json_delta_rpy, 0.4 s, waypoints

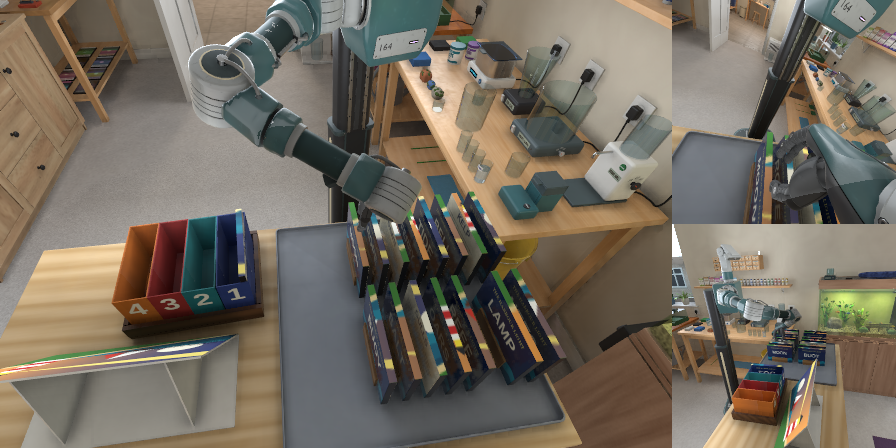R 400 -207 182, -13 -15 -98, -80 60 1, 32, tips 15 23 124, 24 70 125, 6 70 126, -10 40 66, -22 39 60. Base. Camera 844 -474 757, -60 27 -76, 40 92 1

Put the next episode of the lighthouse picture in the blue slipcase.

{"arm": {"position": {"x": 14.7, "y": 59.0, "z": 0.0}, "rotation": {"roll": 1.2, "pitch": -1.6, "yaw": -29.2}, "grip": 0.34, "thumb": {"thumb_x": 0.1, "thumb_y": 0.1, "thumb_z": 0.0}, "index": {"index_x": 0.0, "index_y": 0.1, "index_z": 0.0}, "middle": {"middle_x": 0.0, "middle_y": 0.1, "middle_z": 0.0}, "ring": {"ring_x": -0.7, "ring_y": -0.1, "ring_z": -0.3}, "little": {"little_x": 0.2, "little_y": 0.0, "little_z": 0.0}}, "base": {"forward": 0.4, "left": -0.3, "turn_left": 0.1}}
